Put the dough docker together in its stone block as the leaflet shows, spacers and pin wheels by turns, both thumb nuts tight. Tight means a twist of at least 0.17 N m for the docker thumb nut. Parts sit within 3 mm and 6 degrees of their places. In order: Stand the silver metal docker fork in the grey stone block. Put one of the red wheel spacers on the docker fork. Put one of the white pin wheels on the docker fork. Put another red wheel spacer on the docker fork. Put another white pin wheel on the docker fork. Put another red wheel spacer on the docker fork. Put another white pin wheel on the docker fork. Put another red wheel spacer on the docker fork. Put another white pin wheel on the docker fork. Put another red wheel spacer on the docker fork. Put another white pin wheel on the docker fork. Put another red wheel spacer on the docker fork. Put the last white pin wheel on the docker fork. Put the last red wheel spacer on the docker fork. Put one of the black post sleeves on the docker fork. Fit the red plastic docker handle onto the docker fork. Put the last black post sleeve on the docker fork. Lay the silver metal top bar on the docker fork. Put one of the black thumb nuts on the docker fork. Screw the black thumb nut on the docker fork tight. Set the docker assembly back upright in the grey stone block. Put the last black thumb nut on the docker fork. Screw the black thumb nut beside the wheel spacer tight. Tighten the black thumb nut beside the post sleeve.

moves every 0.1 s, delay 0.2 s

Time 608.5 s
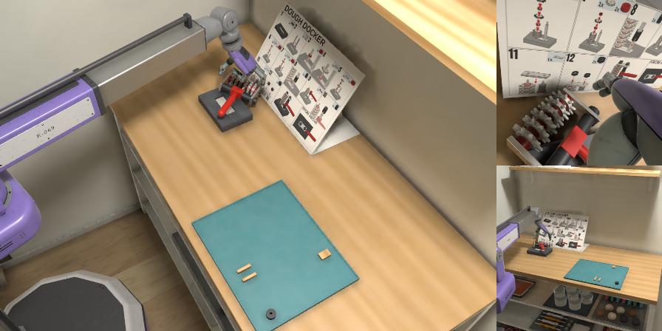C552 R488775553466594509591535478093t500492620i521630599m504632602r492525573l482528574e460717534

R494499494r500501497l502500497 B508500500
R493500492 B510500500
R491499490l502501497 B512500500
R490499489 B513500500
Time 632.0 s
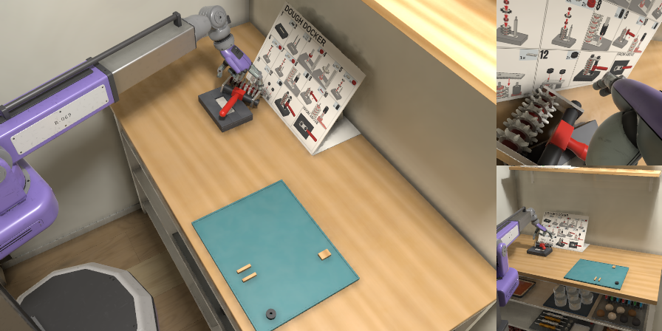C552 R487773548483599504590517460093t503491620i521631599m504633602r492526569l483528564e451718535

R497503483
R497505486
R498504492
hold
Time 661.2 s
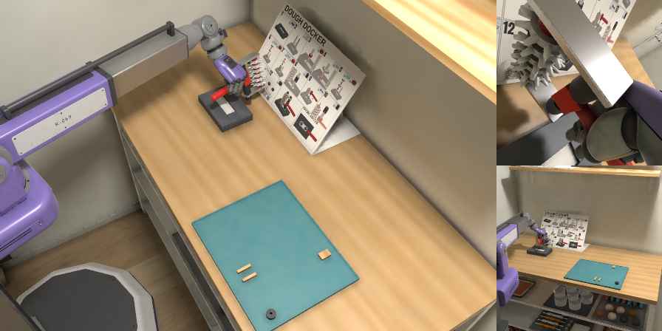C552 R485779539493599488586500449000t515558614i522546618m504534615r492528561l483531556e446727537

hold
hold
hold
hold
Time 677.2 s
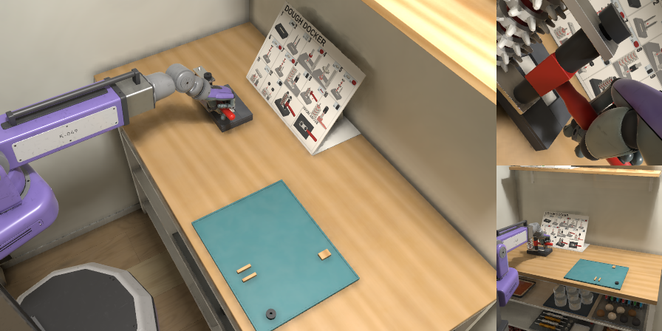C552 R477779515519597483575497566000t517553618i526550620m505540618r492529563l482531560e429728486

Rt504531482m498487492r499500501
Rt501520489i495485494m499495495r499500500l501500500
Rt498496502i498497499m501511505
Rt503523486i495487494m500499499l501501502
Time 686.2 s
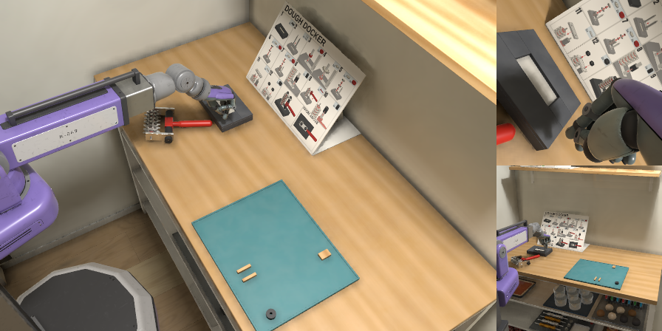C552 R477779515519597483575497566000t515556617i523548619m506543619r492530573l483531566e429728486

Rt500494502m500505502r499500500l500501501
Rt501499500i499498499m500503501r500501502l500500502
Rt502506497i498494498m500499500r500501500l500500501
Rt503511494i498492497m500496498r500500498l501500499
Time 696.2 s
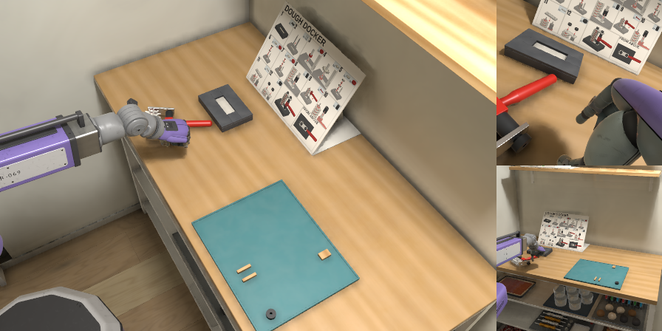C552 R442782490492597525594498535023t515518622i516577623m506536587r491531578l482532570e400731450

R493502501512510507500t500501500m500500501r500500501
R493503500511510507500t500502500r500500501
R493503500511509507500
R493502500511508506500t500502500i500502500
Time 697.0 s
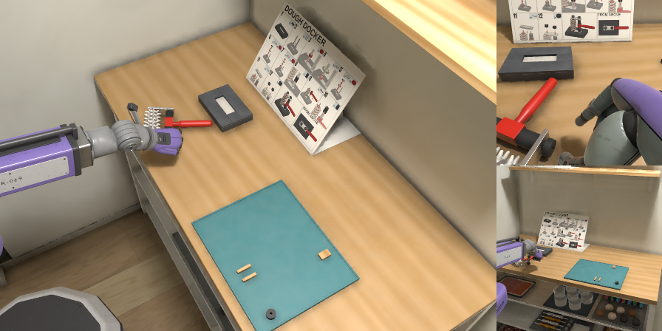C552 R437783492485581557599510510019t515521622i515574623m506536587r491531578l482533570e395737444

R497512508
R498509505
hold
hold
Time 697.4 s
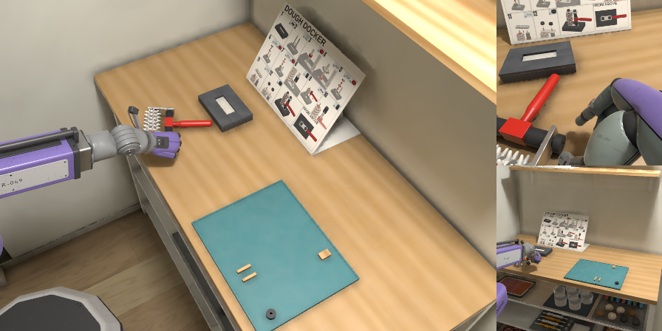C552 R435788495485577562599513507019t515521622i515575623m506536587r491531578l482533570e394741446

hold
hold
R500500500
R499501502
R498501503
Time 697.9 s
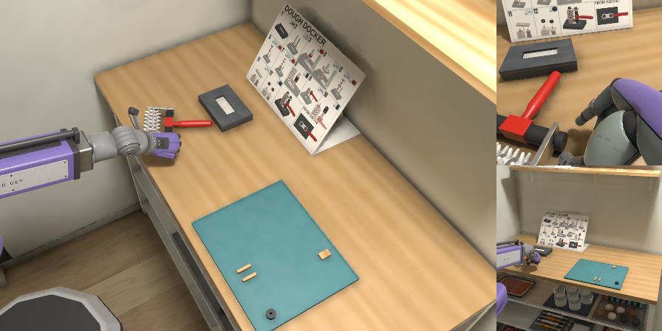C552 R435789496485577562599513507019t515521622i515575623m506536587r491531578l482533570e394742446

R498502504
R498502504
R498503504
R498503503
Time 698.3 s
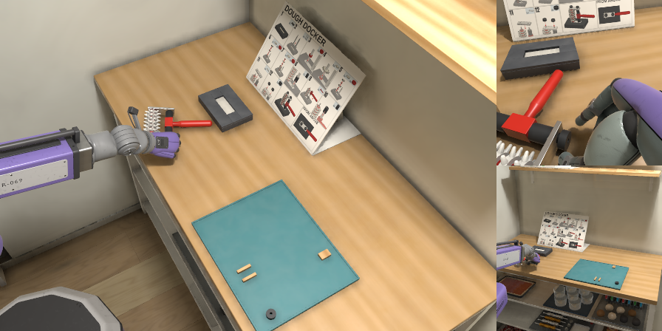C552 R434790497485577562599513507019t515521622i515575623m506536587r491531578l482533570e394743447

R499504502
R499504502
R499504503
R498503503
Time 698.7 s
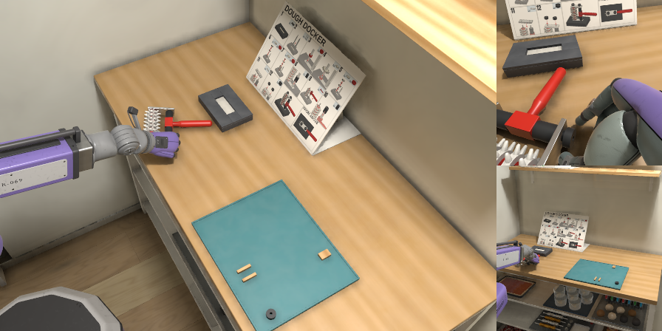C552 R434791499485577562599513507019t515521622i515575623m506536587r491531578l482533570e393744449

hold
R500500500
hold
hold
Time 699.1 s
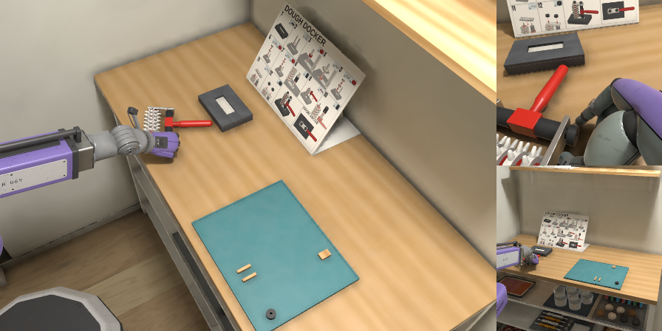C552 R433793500485577562599513507019t515521622i515575623m506536587r491531578l482533570e393746450

hold
R500500500t500503500i500490499
R500501500t500507500i500489499
Rt500509500
Rt500501500i500497500m500500499r500500499
Rt500504498i501493499m500499497r500499497l501499498
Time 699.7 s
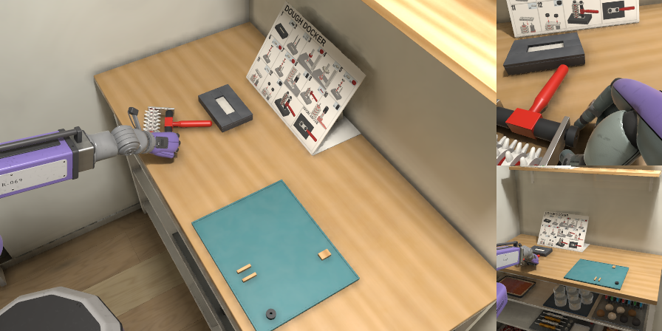C552 R433793500485577562599513507011t515525622i515566623m506536587r491531578l482533570e393746450

Rt501510496i502487497m500498496r500499496l501499496
Rt501513495i502485496m500498496r500499496l502499496
Rt501516495i502484496m501498496r500499496l502499496
Rt501517495i503483495m501498496r500499496l502500496
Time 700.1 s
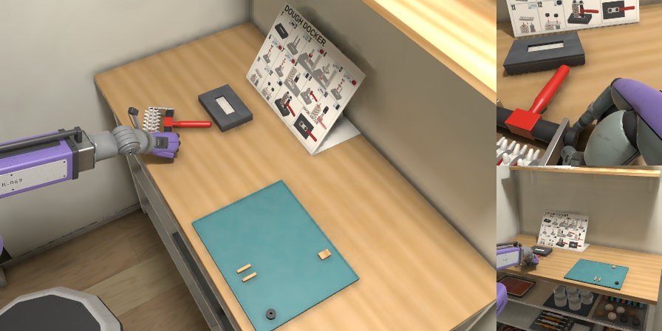C552 R433793500485577562599513507006t516528621i516563622m506535584r491530576l482532568e393746450

Rm500499496r500499496l501499496
Rt501516495i503482495m500499496r500499496l501499496
Rm500499496r500499496l500499496
Rm500499496r500499496
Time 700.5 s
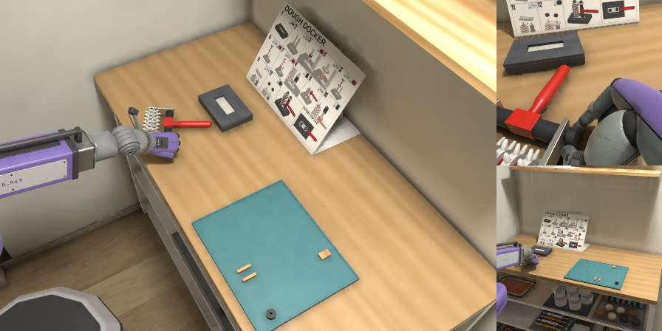C552 R433793500485577562599513507004t516529621i516562622m507533579r491529572l484531562e393746450

Rm500499496r500499496l500500498
Rt501514496i502484496m500500496r500500496l500501498
Rt501513496i502485496
Rt501512497i502487497m500500497r500500497
Rt501511497i502490497m500500497r500500497
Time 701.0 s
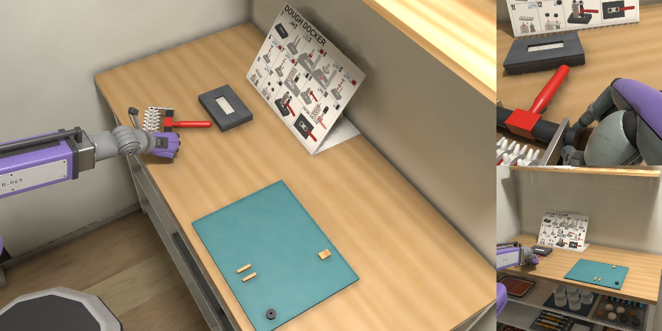C552 R433793500485577562599513507004t516528621i516562622m507532573r492528566l483531557e393746450

Rt500509498i501491498
Ri501492498r500501498
Rt501513496i502487497m500501500
Rt502516495i503483496
R501498500t502518495i503482495
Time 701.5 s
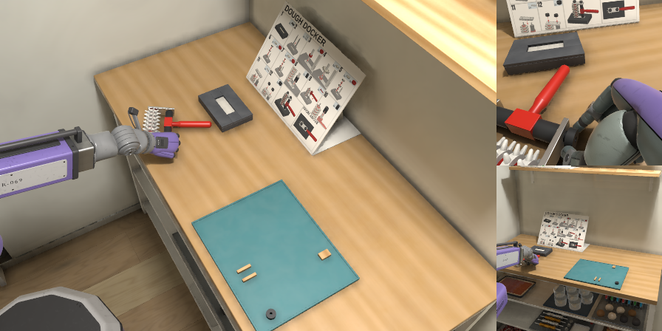C552 R433793500485577562599513507004t515528622i516563622m507532570r492529564l483531557e393746450

R501497500498500500500t501516495i502484495
R500495501496500499500t500513496i501487496
R499493502495499498500t500510497i501490498
R500490503493499498500t502513496i502488497
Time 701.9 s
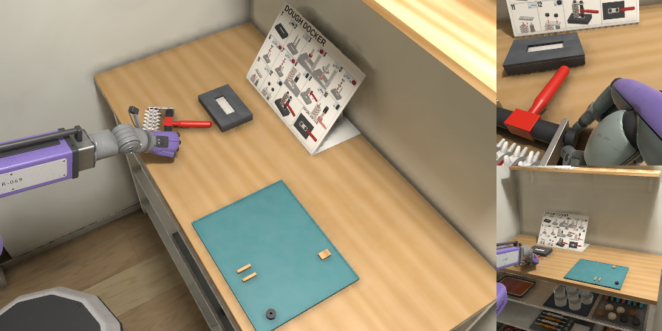C552 R434793500485578561599513507004t515528622i516562622m507533570r492529564l483531557e394745450

R501487503490499498500t502518494i503482495
R500485504488499497500t502517495
R499483505487498496500t502515496i503484496
R499483507485498496500t502513496i502486496
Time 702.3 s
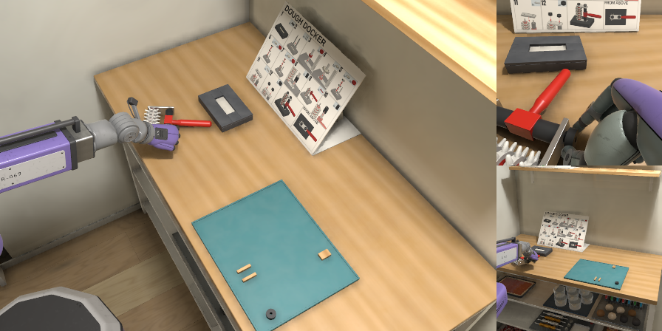C552 R434789501487585551599511507004t515529622i516562622m507533570r492529564l483531557e393741454

R499483508485499496500t501511496i501489497
R499484509486499495500t500509497i500492498
R499486508488499496500m500500501l501500501
R498488507489499497500t501514496i502486497l501500502
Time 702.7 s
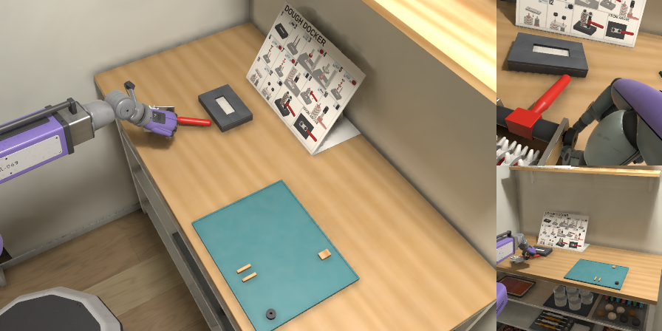C552 R433783504492594533600507507004t516528622i516562622m507533570r492529564l483531557e392732463

R498491505491500498500t501518494i503481495
R498493504494500498500t501519494l500500501
R499495503496500498500t501516495i503485496m500500499
R499497502497500499500t500512497i501490498
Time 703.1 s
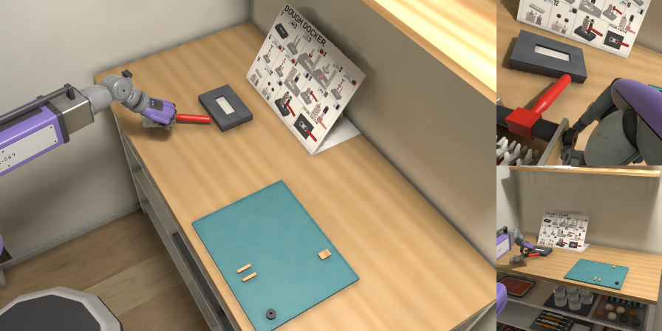C552 R433779506496598519600503507004t516528622i516561622m507533571r492529565l483531557e390727472

Rt500510497i501493498
Rt500508498i500495499m500500501l501500501
Rt500506498i500497499m500500503r500500501l501500503
Rt500505499m500500505r500501503l501500505
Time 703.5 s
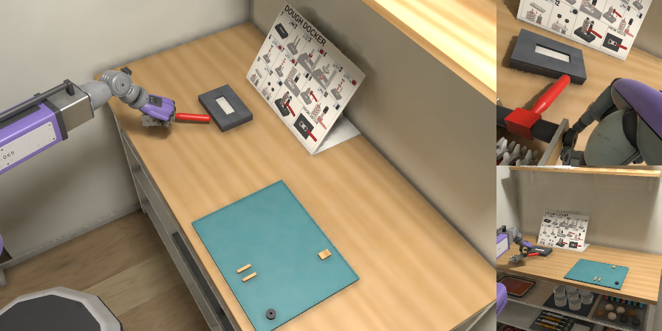C552 R433778507497599515600502506005t516527622i516562622m507533570r492529564l483531557e390726475

Ri501497499m500501506r500501504l500500506
R500497500499500499500t500508498i501493499
R500496500498500499500t500510497i501492498m500500501r500500499l500500501
R499496501497500499500m500499497r500500496l501500499
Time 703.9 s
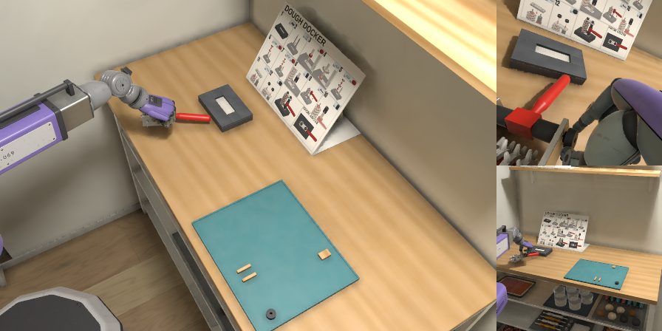C552 R433778507497599515600502506006t516527622i516563622m507533576r492530569l483531561e390726475

R499496502497499499500l501500498
R499495503496499499500t501513496i502487497m500499497r500500496l501500498
R499494504495500500500t501518494i503481495m500500497r499500496
R499494505494500500500m500500497r499499497l501500498
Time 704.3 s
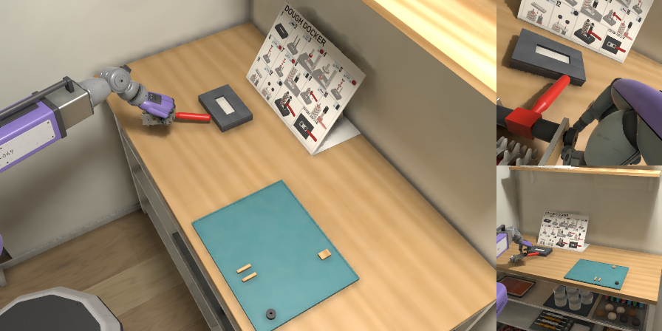C552 R432777508498599511600501507005t516528622i516563622m507533574r492530567l483531560e389726477

R500493505493500500500t501518494i503480494
R500493506492500500500t501515495i502486496m500500498r500500498
R500492508491500499500t501511497i502489498r500500498
R499491509490500499500t500509497i501492498
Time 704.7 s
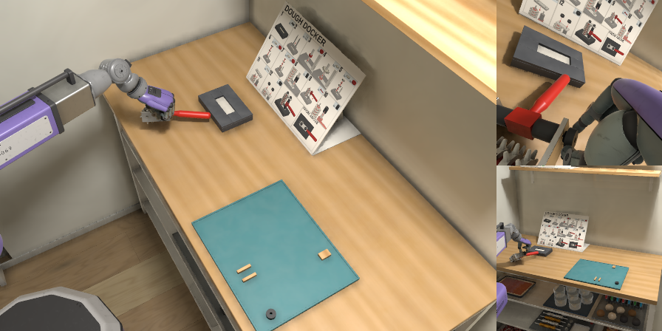C552 R432775510499600502600501507004t516528622i516562622m507533571r492529565l483531557e389723482

R499491510490500500500t501511497i502488498
R499491512490500500500i501489498
R500491513490500500500t500510497i501490498
R500492513490500500500t500509497i501492498l500500501
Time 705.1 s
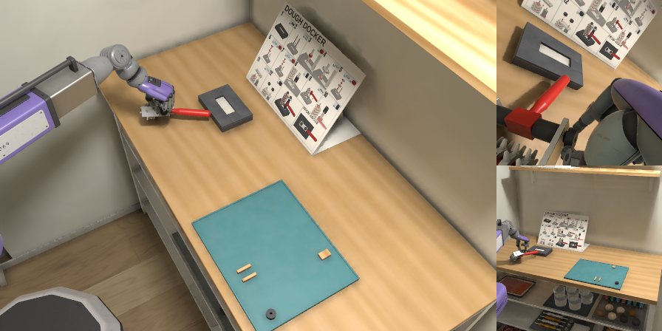C552 R432772513499599488600501506004t516528622i516562622m507533570r492529564l483531557e389721492

R499492514490500500500t500508498i501493499m500500501r499500500
R499492515491500500500t501507498i501494499m500500503l501500502
R499493516492500500500t501508498i501493499r500501501l501501503
R499494516493500500500
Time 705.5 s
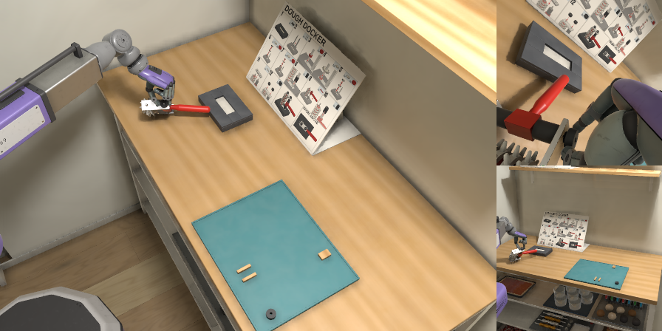C552 R432769519500597474600502506005t515528622i516562622m507533571r492529564l482530557e390719504

R499495516493500500500t501510497i501492498r500500499l501500501
R499495515494500500500t501509498l501500500
R499496514495500500500m500500499
R500498512496500500500t502514496i502486497
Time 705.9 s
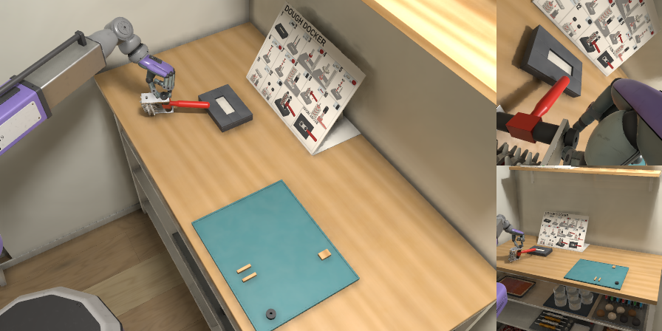C552 R431766525500594465600502506005t515528622i516563622m507533573r492529566l483531559e391717515

R500499511496500500500t503518494i503482495m500500498r500500498l501500500
R500500510497500500500t503519494i503481495l501500499
R500500510498500500500t503517494i503483495m500500498
R500501508498500500500t503514496i502487497
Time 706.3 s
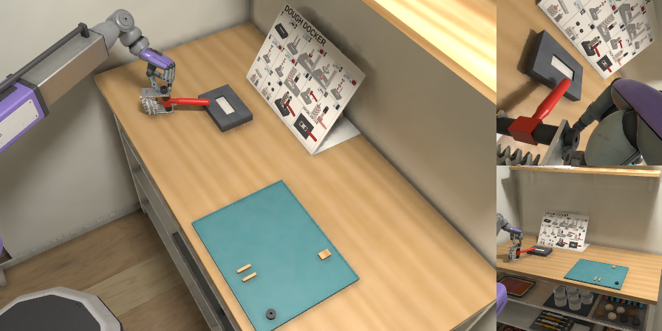C552 R431765530500591459600502505004t515529622i516562622m507533572r492529565l483531558e391717523

R500501507498500500500t502512497i501491498r499500498
R501502506t502509498i501494499
R501502505499500500500t502507498i501495499m500500502r499500500l501500502
R501502503t502506498i500497499m500500504r500500502l501500503
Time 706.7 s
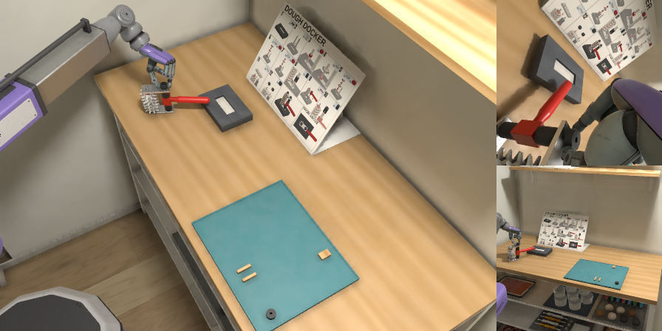C552 R431765534500590456600502505004t515528622i516562622m507533570r492529564l483531557e391717529

R500502502t502505499i500498500m500500506r500500504l501500505
R500502502500500500500t502506499m500501505r500501504l500501505
R501502501t500506499i500497499r499501502
R501502500t500505499i501495499
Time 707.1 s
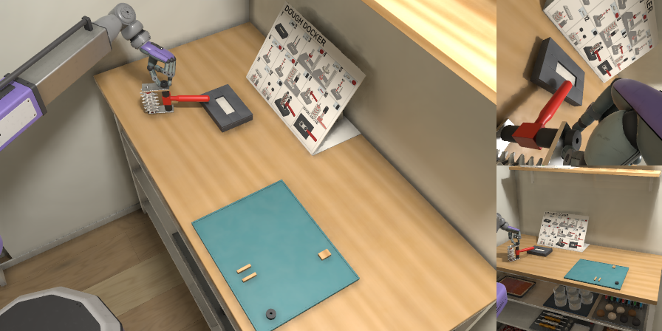C552 R431765536500589455600502505003t515529621i516561622m507533575r492529567l483530561e391718532

R501501499500500500500t501503500
Rt502508499i501494499l501500500
R500502498t503511497i501491497m500499498r500500497l502500498
Rt503506499i501493498m500499496r500500496l501500497
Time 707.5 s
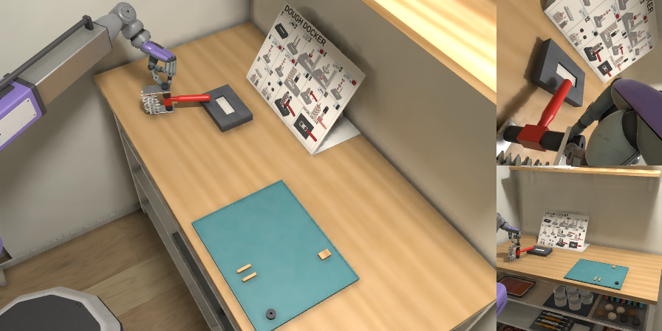C552 R431765537500589455600502505000t513533620i517558621m507534577r492530569l482531563e391718533

Rt503503500m500499496r500500496l501500497
Rt503501500i501495499
Ri500496499m499500500r500499500l501500501
Rt502500501m500500502r500500502l500500502
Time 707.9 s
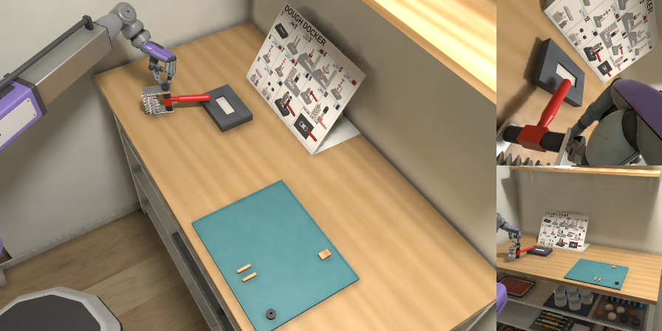C552 R431765537500589455600502505000t513537620i517557621m507533573r492530565l483531560e391718533

Rt502499501i500498499m500501504r500500504l500500503
Rm500501505r500500504l500500504
Rt502499501m500501505r500500504l500500504
Ri500499500m500501505r500500504l500501504
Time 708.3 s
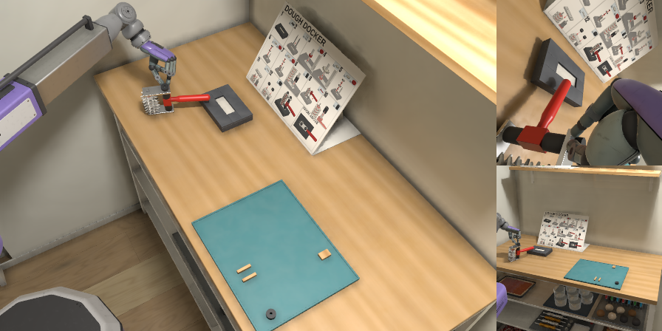C552 R431765537500589455600502505000t513537620i517556621m507533576r492530568l483531562e391718533

Rt501499501r500501504l500501503
Rm499501503l500501503
Rt500500501i499504501m499502506r499502506l499501505
Rt500497501i499508502
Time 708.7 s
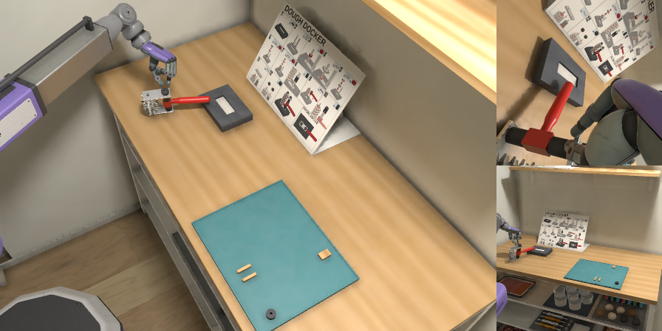C552 R431766537500589455600502505000t515536621i517555621m507534581r492530573l483532566e391718533

Rt500496500i499508501
Rt500496500i499505501r500500501
hold
hold
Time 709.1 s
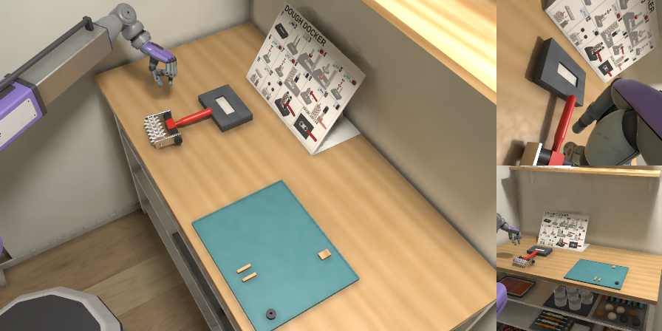C552 R431766537500589455600502505001t515533622i516562622m506536587r491532578l482533571e391718532

hold
hold
hold
hold
